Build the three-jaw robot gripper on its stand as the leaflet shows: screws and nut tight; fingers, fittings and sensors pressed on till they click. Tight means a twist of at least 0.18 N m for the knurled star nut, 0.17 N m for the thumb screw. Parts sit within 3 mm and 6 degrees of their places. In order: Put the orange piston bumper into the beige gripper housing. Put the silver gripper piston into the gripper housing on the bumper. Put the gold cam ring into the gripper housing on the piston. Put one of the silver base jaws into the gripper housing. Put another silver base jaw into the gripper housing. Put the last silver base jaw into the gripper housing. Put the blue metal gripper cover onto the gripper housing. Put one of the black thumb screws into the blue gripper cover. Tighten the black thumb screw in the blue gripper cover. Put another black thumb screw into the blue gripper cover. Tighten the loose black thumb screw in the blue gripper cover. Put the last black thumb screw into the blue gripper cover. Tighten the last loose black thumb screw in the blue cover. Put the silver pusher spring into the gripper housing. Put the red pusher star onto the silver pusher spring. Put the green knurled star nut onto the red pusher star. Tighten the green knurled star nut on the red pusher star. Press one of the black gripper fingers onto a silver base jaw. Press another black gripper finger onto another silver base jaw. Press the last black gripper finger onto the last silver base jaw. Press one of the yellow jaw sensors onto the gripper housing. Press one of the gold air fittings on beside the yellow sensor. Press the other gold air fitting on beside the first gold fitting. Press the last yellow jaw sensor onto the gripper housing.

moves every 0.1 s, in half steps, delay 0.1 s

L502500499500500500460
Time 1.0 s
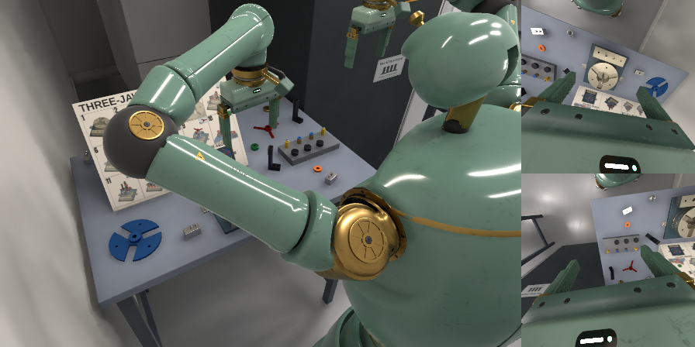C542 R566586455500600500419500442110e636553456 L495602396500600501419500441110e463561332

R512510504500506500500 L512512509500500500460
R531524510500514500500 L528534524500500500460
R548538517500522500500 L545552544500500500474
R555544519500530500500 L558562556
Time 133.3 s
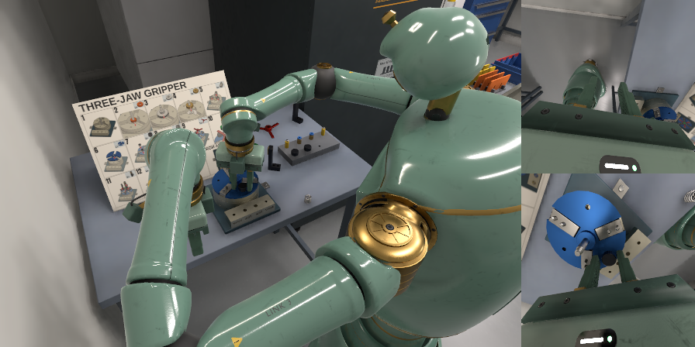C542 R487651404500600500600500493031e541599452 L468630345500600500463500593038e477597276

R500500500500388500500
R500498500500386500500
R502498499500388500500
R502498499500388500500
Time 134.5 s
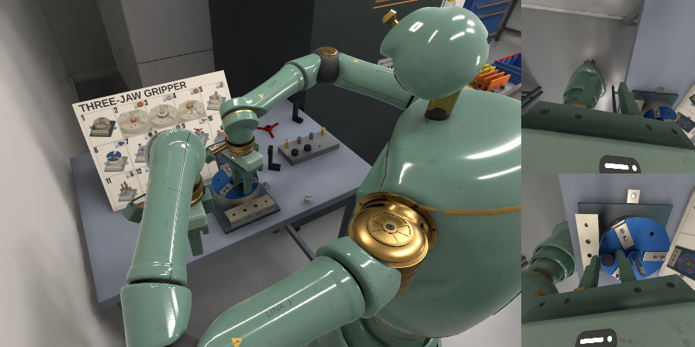C542 R487651403500600500424500565031e541587451 L468630345500600500463500593038e477597276

R502498499500388500500
R503498501500386500500
R502498499500388500500
R502498499499388498500
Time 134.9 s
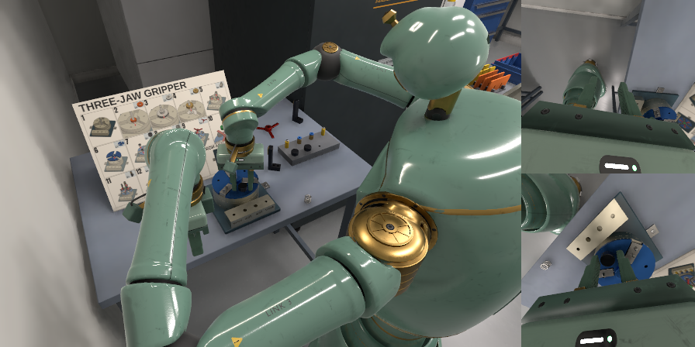C542 R487651403500600500401500488031e541584450 L468630345500600500463500593038e477597276

R500498500499388498500
R500500500500386500500
R502500499500386500500
R502498499500394500500
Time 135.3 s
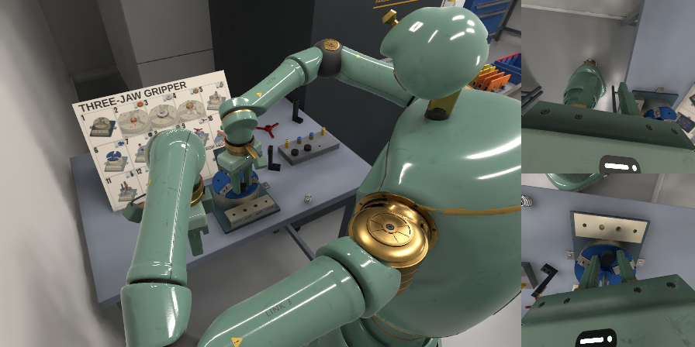C542 R487651403500600500442500418031e541582449 L468630345500600500463500593038e477597276

R500498500500434500500
hold
hold
R502498499500500500500
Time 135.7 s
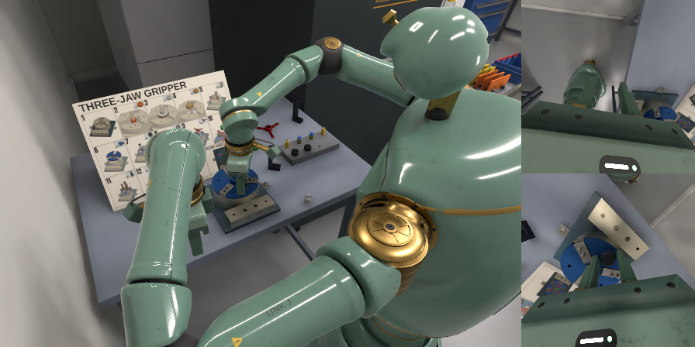C542 R487651403500600500489500401031e541581449 L468630345500600500463500593038e477597276

hold
hold
R500500500500500500469
hold
hold
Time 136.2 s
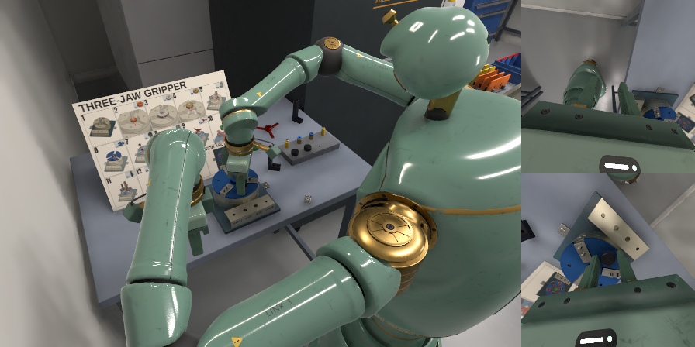C542 R487651403500600500489500401024e542581449 L468630345500600500463500593038e477597276

hold
R502500499500508500500
R502500499500548500500
R502500499500588500500e499512504
